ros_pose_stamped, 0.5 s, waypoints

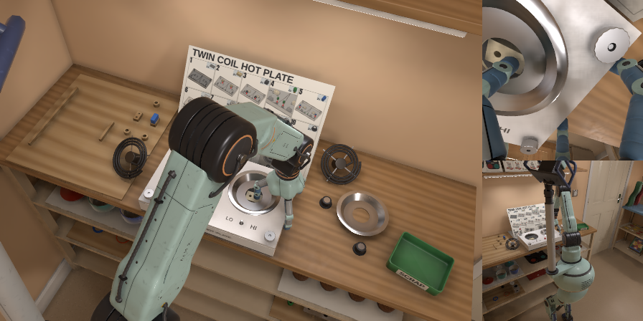R 430 -156 49, 1 -3 -100, 1 -100 3, 119, tips 0 -68 146, 59 34 147, -59 34 147. Base. Camera -177 -218 1030, 57 17 -80, 35 -94 5
pose: {position: {x: 0.4300, y: -0.1556, z: 0.0486}, orientation: {x: 1.000, y: 0.003, z: 0.005, w: 0.013}}
gripper: {position: 0.1194}
thumb: {thumb_x: 0.0000, thumb_y: -0.0676, thumb_z: 0.1464}
index: {index_x: 0.0585, index_y: 0.0337, index_z: 0.1468}
middle: {middle_x: -0.0589, middle_y: 0.0340, middle_z: 0.1466}
base: {forward: 0.0000, left: 0.0000, turn_left: 0.000}

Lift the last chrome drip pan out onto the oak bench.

pose: {position: {x: 0.4304, y: -0.1682, z: 0.0499}, orientation: {x: 1.000, y: 0.003, z: 0.005, w: 0.013}}
gripper: {position: 0.1193}
thumb: {thumb_x: 0.0000, thumb_y: -0.0674, thumb_z: 0.1469}
index: {index_x: 0.0591, index_y: 0.0344, index_z: 0.1464}
middle: {middle_x: -0.0591, middle_y: 0.0341, middle_z: 0.1466}
base: {forward: 0.0000, left: 0.0001, turn_left: 0.000}
